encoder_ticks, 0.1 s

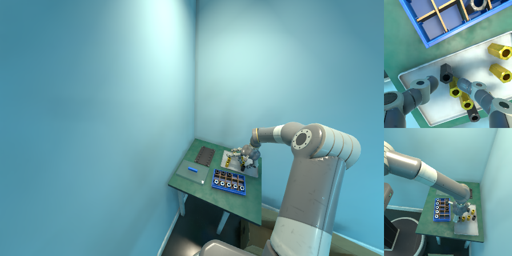R joints 14 44 19 91 -29 54 -68, 670 8 881, 3 5 -100, 44 90 6, 29, tips 0 -28 176, 30 122 159, 0 25 178, -30 125 157. Torso joints 755. Base. Camera 22 184 1638, 75 25 -62, 32 -95 0
2210,2549,2267,3085,1720,2657,1273,29,0,-28,176,30,122,159,0,25,178,-30,125,157,755,0,0,2048

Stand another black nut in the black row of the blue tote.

2208,2556,2263,3084,1722,2648,1286,29,0,-27,176,30,125,156,0,25,178,-30,124,157,755,0,0,2048
